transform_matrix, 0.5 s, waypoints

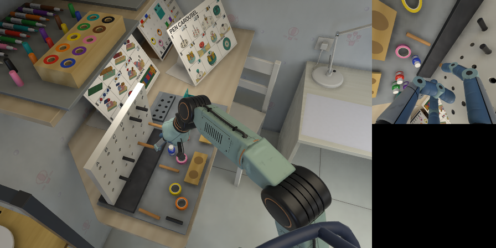R 534 -136 145, 44 11 -89, 87 20 45, 38, tips 0 29 102, 23 13 147, -23 13 147. Camera 155 264 938, 36 -51 -78, -84 -53 -4
matrix: -0.227 0.869 0.440 0.534 0.974 0.201 0.106 -0.136 0.004 0.453 -0.892 0.145; gripper: 0.038; thumb: 0.000 0.029 0.102; index: 0.023 0.013 0.147; middle: -0.023 0.013 0.147

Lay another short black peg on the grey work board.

matrix: -0.228 0.807 0.545 0.600 0.974 0.186 0.133 -0.168 0.006 0.561 -0.828 0.263; index: 0.023 0.012 0.147
